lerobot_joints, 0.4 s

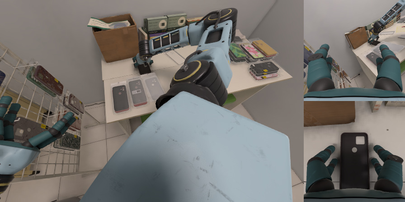R joints 44 94 -71 108 -136 52 -8, 443 -553 25, 41 -40 -82, -70 -71 0, 88, tips 19 -52 131, 19 52 131, -19 52 131, -19 -52 131. L joints 5 17 -17 142 -118 59 -135, 392 -19 277, 40 -92 -7, -86 -34 -39, 112, tips 19 66 131, 19 -66 131, -19 -66 131, -19 66 131. Torso joints 556. Camera 85 -60 539, 25 -44 -86, -87 -50 0
{"right_j1.pos": 44.0, "right_j2.pos": 93.6, "right_j3.pos": -70.9, "right_j4.pos": 107.8, "right_j5.pos": -135.7, "right_j6.pos": 52.0, "right_j7.pos": -7.7, "right_grip.pos": 79, "right_thumb_x.pos": 18.6, "right_thumb_y.pos": -52.4, "right_thumb_z.pos": 131.4, "right_index_x.pos": 18.6, "right_index_y.pos": 52.3, "right_index_z.pos": 131.2, "right_middle_x.pos": -18.6, "right_middle_y.pos": 52.2, "right_middle_z.pos": 131.0, "right_ring_x.pos": -18.6, "right_ring_y.pos": -52.2, "right_ring_z.pos": 131.1, "left_j1.pos": 5.0, "left_j2.pos": 16.7, "left_j3.pos": -17.0, "left_j4.pos": 141.8, "left_j5.pos": -117.9, "left_j6.pos": 58.5, "left_j7.pos": -135.5, "left_grip.pos": 100, "left_thumb_x.pos": 18.6, "left_thumb_y.pos": 66.1, "left_thumb_z.pos": 131.0, "left_index_x.pos": 18.6, "left_index_y.pos": -66.2, "left_index_z.pos": 131.0, "left_middle_x.pos": -18.6, "left_middle_y.pos": -66.2, "left_middle_z.pos": 131.0, "left_ring_x.pos": -18.6, "left_ring_y.pos": 66.2, "left_ring_z.pos": 131.0, "t1.pos": 556.0}

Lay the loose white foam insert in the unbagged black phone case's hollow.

{"right_j1.pos": 47.3, "right_j2.pos": 93.9, "right_j3.pos": -73.9, "right_j4.pos": 108.1, "right_j5.pos": -135.5, "right_j6.pos": 52.3, "right_j7.pos": -8.0, "right_grip.pos": 80, "right_thumb_x.pos": 18.6, "right_thumb_y.pos": -52.6, "right_thumb_z.pos": 131.3, "right_index_x.pos": 18.6, "right_index_y.pos": 52.7, "right_index_z.pos": 131.1, "right_middle_x.pos": -18.6, "right_middle_y.pos": 52.6, "right_middle_z.pos": 130.9, "right_ring_x.pos": -18.6, "right_ring_y.pos": -52.5, "right_ring_z.pos": 131.0, "left_j1.pos": 1.8, "left_j2.pos": 17.4, "left_j3.pos": -17.3, "left_j4.pos": 140.8, "left_j5.pos": -116.8, "left_j6.pos": 56.2, "left_j7.pos": -139.4, "left_grip.pos": 100, "left_thumb_x.pos": 18.6, "left_thumb_y.pos": 66.1, "left_thumb_z.pos": 131.0, "left_index_x.pos": 18.6, "left_index_y.pos": -66.2, "left_index_z.pos": 131.0, "left_middle_x.pos": -18.6, "left_middle_y.pos": -66.2, "left_middle_z.pos": 131.0, "left_ring_x.pos": -18.6, "left_ring_y.pos": 66.2, "left_ring_z.pos": 131.0, "t1.pos": 573.0}
